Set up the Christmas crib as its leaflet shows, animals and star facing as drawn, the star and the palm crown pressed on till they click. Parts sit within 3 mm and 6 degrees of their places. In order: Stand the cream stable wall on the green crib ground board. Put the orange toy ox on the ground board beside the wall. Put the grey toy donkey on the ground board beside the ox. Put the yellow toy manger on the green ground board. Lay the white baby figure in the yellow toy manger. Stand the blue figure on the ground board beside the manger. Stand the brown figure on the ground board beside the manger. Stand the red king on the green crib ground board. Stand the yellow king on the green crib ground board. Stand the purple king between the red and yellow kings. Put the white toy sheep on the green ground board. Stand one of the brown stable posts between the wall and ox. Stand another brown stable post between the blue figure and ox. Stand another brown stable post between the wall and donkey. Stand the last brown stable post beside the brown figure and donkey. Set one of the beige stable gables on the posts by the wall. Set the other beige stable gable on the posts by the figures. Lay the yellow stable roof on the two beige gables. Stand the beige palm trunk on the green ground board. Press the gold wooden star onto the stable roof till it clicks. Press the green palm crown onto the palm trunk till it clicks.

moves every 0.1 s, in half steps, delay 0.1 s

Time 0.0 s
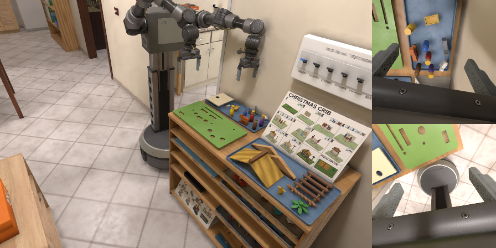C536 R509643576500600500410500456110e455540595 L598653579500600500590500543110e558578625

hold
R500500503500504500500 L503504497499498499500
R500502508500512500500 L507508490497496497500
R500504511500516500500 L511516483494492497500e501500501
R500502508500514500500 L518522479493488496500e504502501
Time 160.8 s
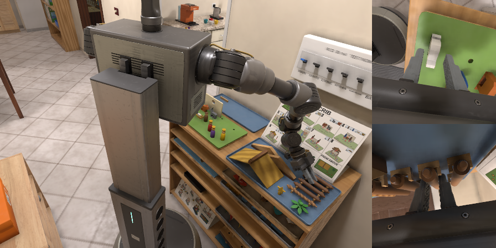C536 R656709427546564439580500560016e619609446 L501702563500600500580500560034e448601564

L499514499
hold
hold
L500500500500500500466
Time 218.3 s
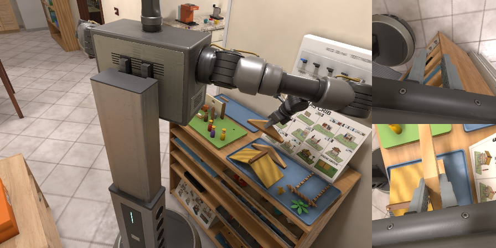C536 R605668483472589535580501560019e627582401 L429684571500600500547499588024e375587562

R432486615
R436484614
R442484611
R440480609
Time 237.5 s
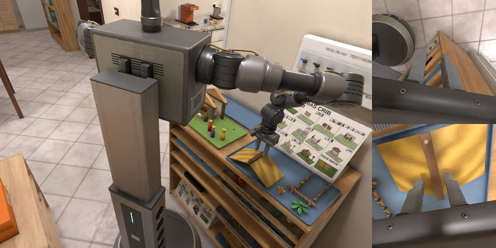C536 R596688454500600500440500580035e629584415 L429684571500600500547499588024e375587562

R497532500
R497534500
R497530500
R499522499
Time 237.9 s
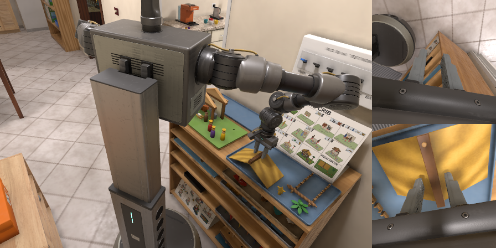C536 R595694454500600499440500580035e629587417 L429684571500600500547499588024e375587562

R499512499
hold
hold
R499500501500500500465
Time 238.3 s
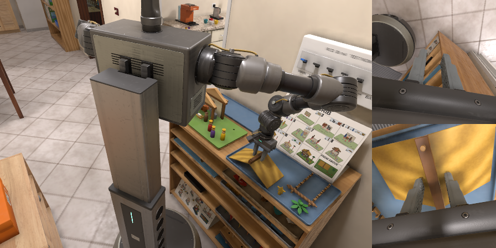C536 R595697454500600500440500580035e628589418 L429684571500600500547499588024e375587562

hold
hold
hold
hold
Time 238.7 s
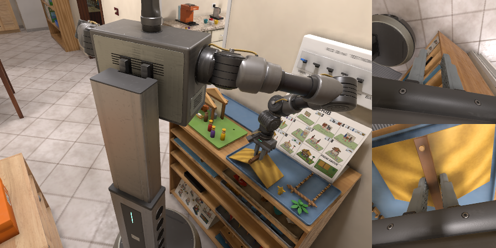C536 R595697454500600500440500580015e628589418 L429684571500600500547499588024e375587562

hold
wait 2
R501482499
R500462503
R492430517e506466503
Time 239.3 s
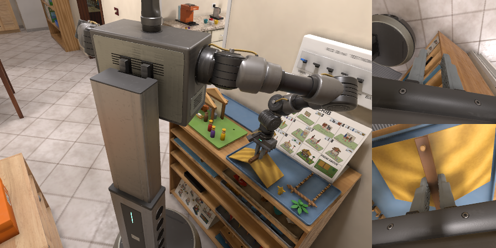C536 R595695454500600500440500580015e628588418 L429684571500600500547499588024e375587562

R481410540e507460532
R468414572e506464579
R458432599e501468622
R452442615
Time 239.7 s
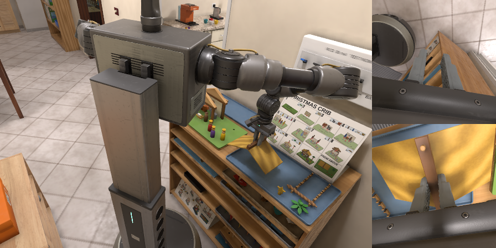C536 R590679463500600500440500580015e629581424 L429684570500600501547499588024e375587562

R450442619
R449446618
R452450615
R450448616e454450618
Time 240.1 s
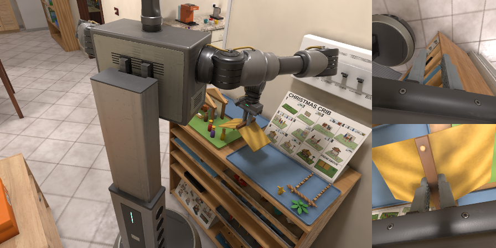C536 R580668487500600499440501580015e625575452 L429684571500600500547500588024e376587562

R449446618e444436614
R450446614e442440600
R452446609e440452587
R446448607e431452584
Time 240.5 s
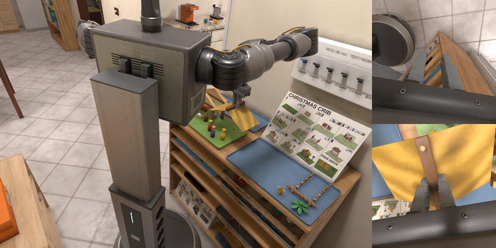C536 R569658510500600499440501580015e614564474 L429684571500600500547499588024e375587562

R442446608e422442583
R443442612e414444579
R450438614e419456566
R452438612e416464560
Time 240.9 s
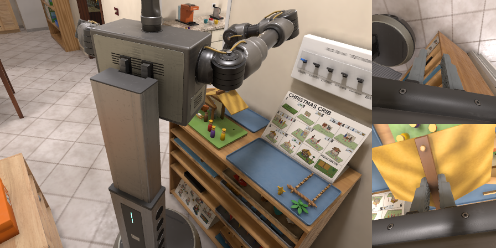C536 R557647532500600499440501580015e598554490 L429684571500600500547499588024e375587562

R454444609
R450466614
R450498611
R464550580
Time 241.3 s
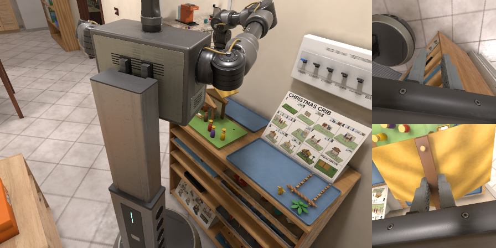C536 R547637554500600499440501580015e579548503 L429684570500600500547499588024e375587562

R482590544
R499604513
R507588501503500500500
R508558497
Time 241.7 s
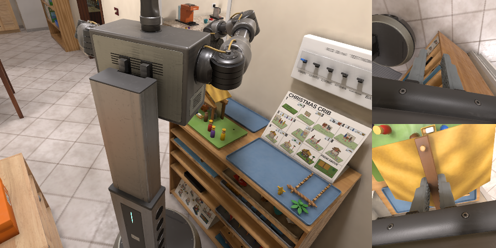C536 R542654563500600499440501580015e566560511 L429684571501600500547500588024e375587562

R503536497
R497516497
hold
hold
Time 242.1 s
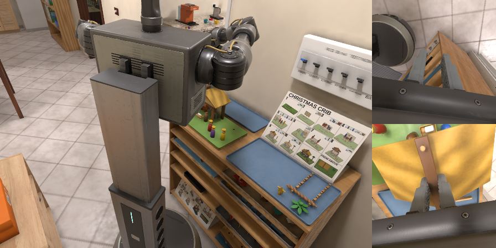C536 R543660563500600500440500580015e566566511 L429684571500600500547499588024e375587562

hold
hold
hold
R499504499
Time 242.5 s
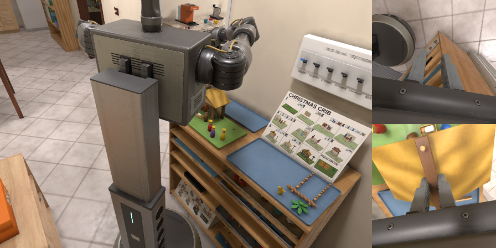C536 R543660563500600500440500580015e566566511 L429684571500600500547499588024e375587562

R496510499
R499514499
R500512497
R501508499
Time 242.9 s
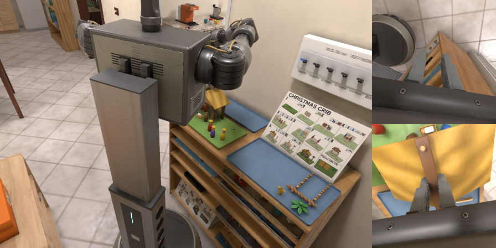C536 R543663563500600500440500580015e566568511 L429684571500600500547499588024e375587562

R500504497
hold
hold
R500500500
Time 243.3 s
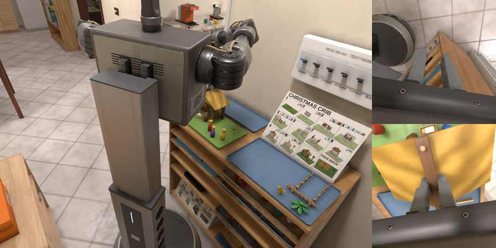C536 R543663562500600500440500580015e566568511 L429684571500600500547499588024e375587562

hold
hold
R500500500500500500514
R500500500500500500508
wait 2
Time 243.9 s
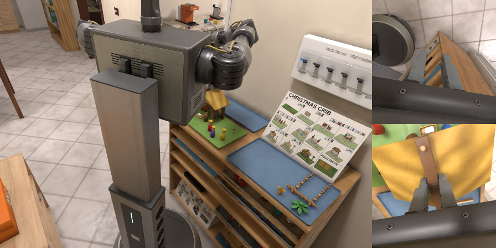C536 R543664562500600500440500580025e566569511 L429684571500600500547499588024e375587562

hold
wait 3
R500484500
R500462497
R504426493500498500500
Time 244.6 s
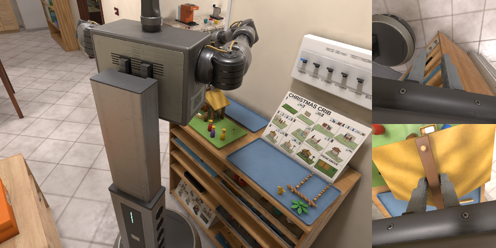C536 R543663562500600500440500580023e566568511 L429684571500600500547499588024e375587562

R510406482501494501500
R526412453507486501500
R543442422510476501505
R558488400511470503500
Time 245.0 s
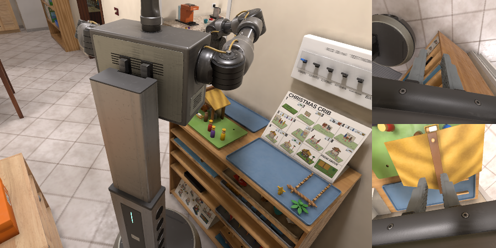C536 R545647559500600502436498577023e574556507 L428684571501600500547499588024e375587562

R565524393513468504500
R565542390513468504497
R561542392513468504500e607522397
R558540389514468506500e599524385
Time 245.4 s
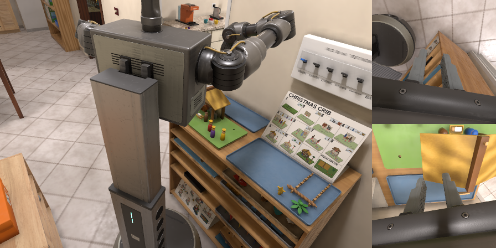C536 R558648539497599511421490561028e599555490 L429684570500600500547499588024e375587562

R558540386513468504500
R561540381514468503500
R561538383514468503500
R561540389516468501500
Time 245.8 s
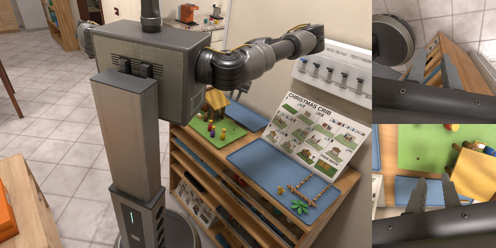C536 R570656516490598520410483540025e618562466 L429684571501600500547499588024e375587562

R564544395516468501500
R561544398516470501500e531542331
R561544398516470498500e513534330
R560544393517470497500e496534325
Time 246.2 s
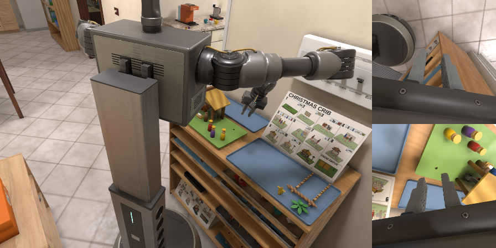C536 R584665495484595527404478518025e629571432 L429684571500600500547499588024e375587562

R563548388518468498500e477534326
R564544386518468498500
R564538386518470496500
R561536389520472494500
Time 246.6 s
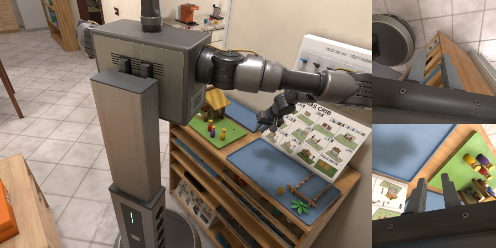C536 R597674473478591534402479494025e627577399 L429684571500600500547499588024e375587562

R560536391521472496500
R563540391521470496500
R563544391520470494500
R563546391520472494500e491490483
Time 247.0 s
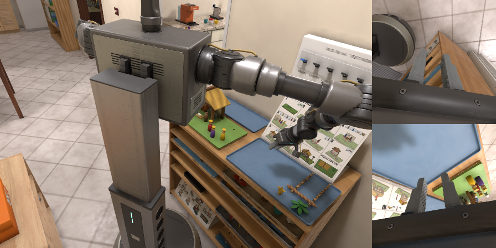C536 R610682451473586542405484472025e619577378 L429684570501600500547499588024e375587562

R561544392520472494500e504494504
R558540395520472494500e513504521
R554540402520474494500
R544534415516478496500
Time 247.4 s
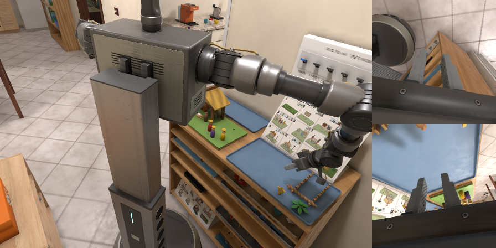C536 R623690429467581548413492452025e619576378 L429684570500600500547499588024e375587562

R535528433513482496500e513542535
R524520456508488497500e507542524
R511516472507492499500e500534514
Re499518504
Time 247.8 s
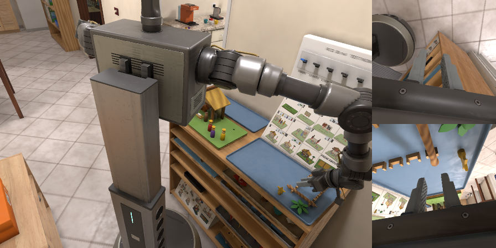C536 R631696415462577551420499440025e622583385 L429684570500600500547499588024e375587562

R500504494
R501500501
hold
hold
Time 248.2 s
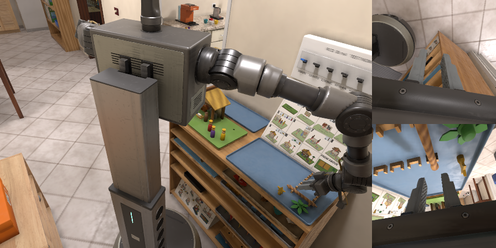C536 R632697413461576551421500439025e621586385 L429684570500600500547499588024e375587562

R499516499
R496532499
R494552497
R499558499
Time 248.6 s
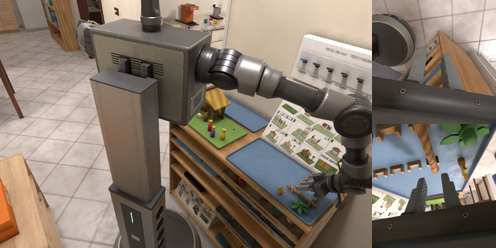C536 R631700413461576551421500439025e621589387 L429684570500600500547499588024e375587562

R499550499
R501532499
R500516497
hold
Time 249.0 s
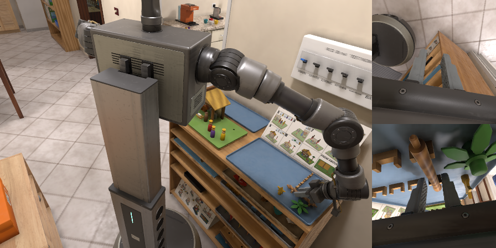C536 R632710413461576551421500439025e619602389 L429684571500600500547499588024e375587562

hold
R500500503500500500475
R500500500
R500500500
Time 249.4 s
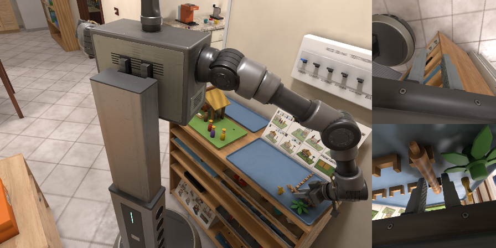C536 R631711413461576552420500439025e619603389 L429684571500600500547499588024e375587562

hold
hold
hold
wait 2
R500484500
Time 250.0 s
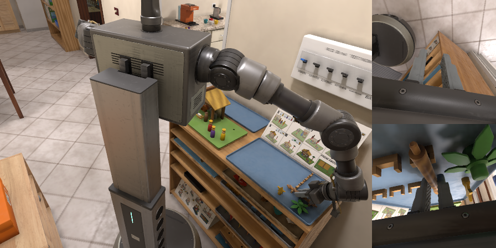C536 R631711413461576551421500439012e619603389 L429684571500600500547499588024e375587562

R499468504499502501500
R492448523493512507500
R479440547486524520500
R464448577478540534500
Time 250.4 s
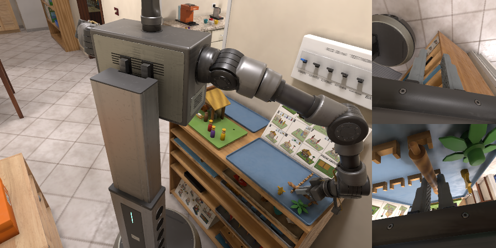C536 R631705415461577552419498442012e621594389 L429684570500600500547499588024e375587562

R453468597471552547500
R450482611465558553500
R452488615462560553500
R449490621462562553500
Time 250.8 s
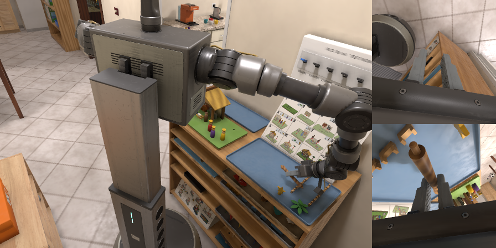C536 R622697432457575550410465475012e623584388 L429684571500600500547499588024e375587562

R447490619461562551500
R449488618461560551500
R452486618461560551500
R447486619458560551500
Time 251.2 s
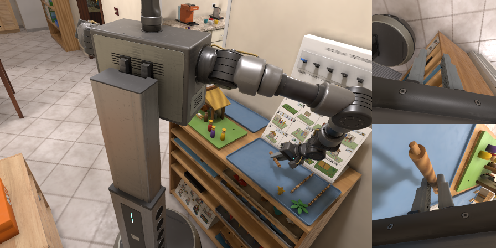C536 R611696456452573549428435526012e625587395 L429684571500600500547499588024e376587562

R445488619458560551500
R442486619457560550500
R443484618455558551500
R446484615454558550500
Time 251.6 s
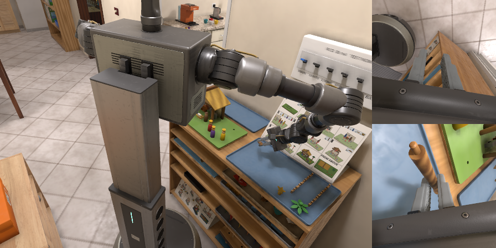C536 R599693480447570548473432568012e626593406 L429684571500600500547499588024e375587562

R449486618454558550500
R449490618454556550500
R447492619454554550500
R454494606458548543500
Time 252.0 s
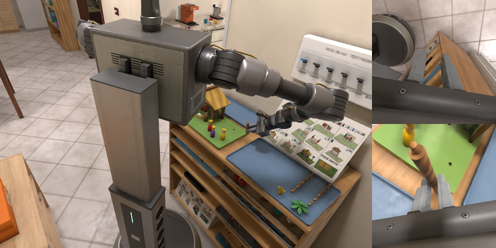C536 R588690503443567547524458588012e625601422 L429684570500600500547499588024e375587562

R461494591464542537500
R472504568472532529500
R481516548479524521500
R493524524489514511500
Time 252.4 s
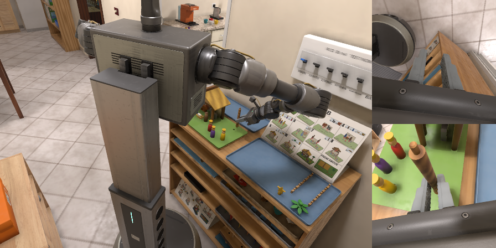C536 R579690522439564547556493582012e622608436 L429684571500600500547499588024e375587562

R499524507
hold
hold
R500500500
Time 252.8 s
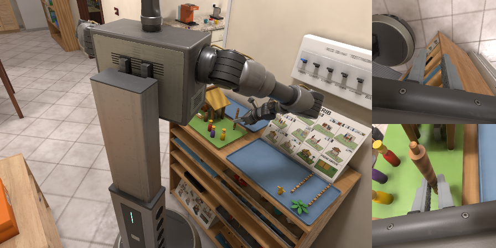C536 R578694525439563547561500579012e619612440 L429684571500600500547499588024e375587562

R500500500
hold
R500502500
R500508500499500499500
R500514500
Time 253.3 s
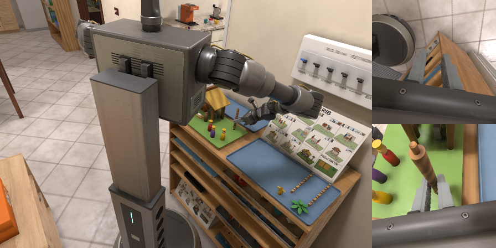C536 R578694525439564548561500579012e619612440 L429684571500600500547499588024e375587562

R497514500
R497512500
R499512499
R500512500
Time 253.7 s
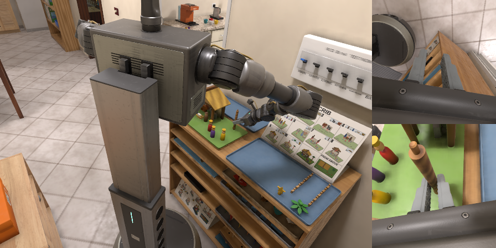C536 R578697525439564547561500579012e618613441 L429684570500600500547499588024e375587562

R499512501500500500500
R501504501
hold
R500500500
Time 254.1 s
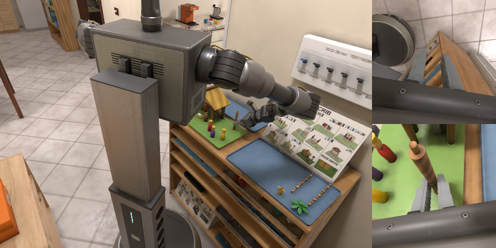C536 R578698525439564547561500579012e618614441 L429684571500600500547499588024e375587562

hold
hold
R500500500500500500514
R500500500500500500509
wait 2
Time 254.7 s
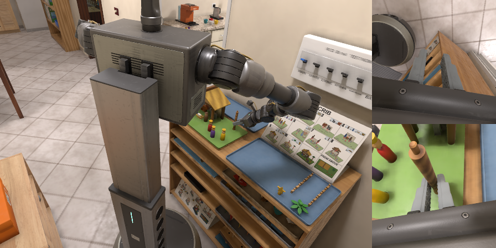C536 R578698525439564547561500579016e618614441 L429684571500600500547499588024e375587562

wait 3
R500500500
hold
hold
R500484500500500500507
R500464500
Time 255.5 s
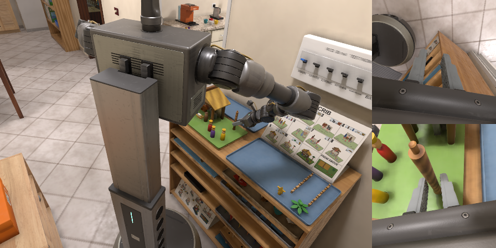C536 R578698525439564547561500579021e618614441 L429684571500600500547499588024e375587562

R500428503
R499402501
R497376503
R497370497e528430474
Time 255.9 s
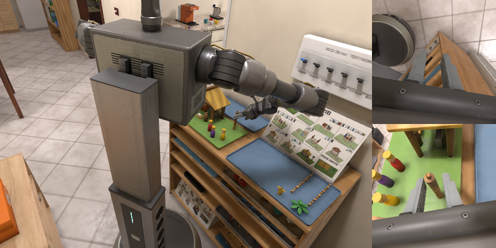C536 R578683526440564547561500579028e621608438 L429684571500600500547499588024e375587562

R501366487
R508378466497500500500
R519422429494504497500
R529474396491506494500
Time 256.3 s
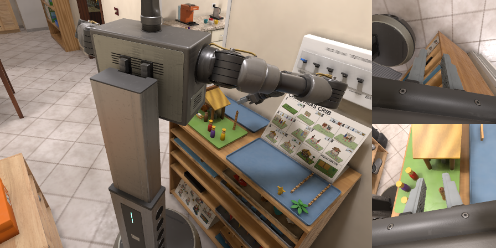C536 R579657522441565547562500579028e627594430 L429684571500600500547500588024e375587562

R536514375491508494500
R537530371491506494500
R538542372491506494500
R537546377491506492500
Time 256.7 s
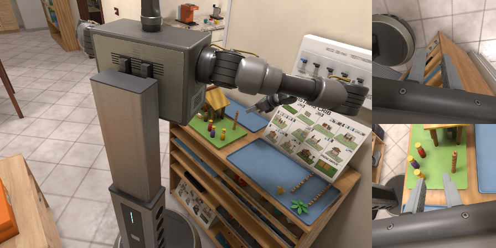C536 R587660497446571546566501575028e628587410 L429684570500600500547499588024e375587562

R534550379491508492500
R536552381491508492500
R534550382491508494500
R536548381491508494500
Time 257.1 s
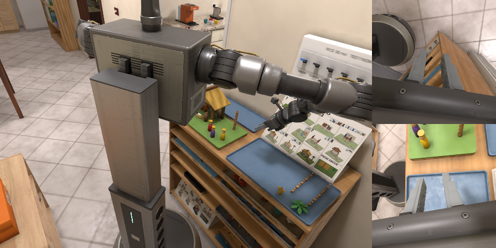C536 R595670473453576545570501571028e625581392 L429684571501600500547499588024e375587562

R533548381493508493500
R530548381491508492500
R526548382491508492500
R529550380491510492500
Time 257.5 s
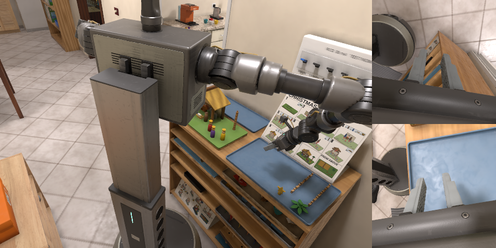C536 R602680449459581543574502567028e621574382 L429684570500600500547499588024e375587562

R531548377493508493500e484484473 Le500500500
R533544381493508493500
R530536401494508492500
R520532419494506494500
